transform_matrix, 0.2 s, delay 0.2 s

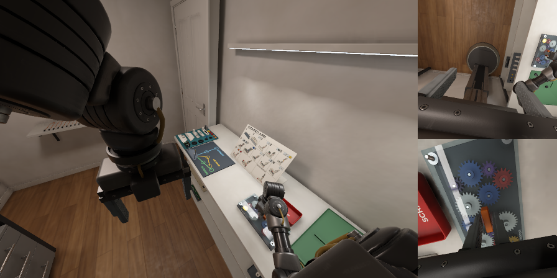R 373 -447 51, 0 0 -100, -11 99 0, 19. L 316 -1 537, 0 0 -100, 0 -100 0, 110. Base. Head -23 34. Camera 132 -34 799, 76 -32 -57, -39 -92 0
right matrix: -0.994 -0.109 0.003 0.373 -0.109 0.994 0.000 -0.447 -0.003 0.000 -1.000 0.051; gripper: 0.019
left matrix: 1.000 0.002 -0.001 0.316 0.002 -1.000 0.000 -0.001 -0.001 0.000 -1.000 0.537; gripper: 0.110
base: 0.000 0.000 0.000
head: -0.399 0.601

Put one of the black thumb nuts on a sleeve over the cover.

right matrix: -0.994 -0.111 0.003 0.372 -0.111 0.994 -0.002 -0.448 -0.003 -0.002 -1.000 0.064
left matrix: 1.000 0.003 -0.001 0.316 0.003 -1.000 0.000 -0.001 -0.001 0.000 -1.000 0.537
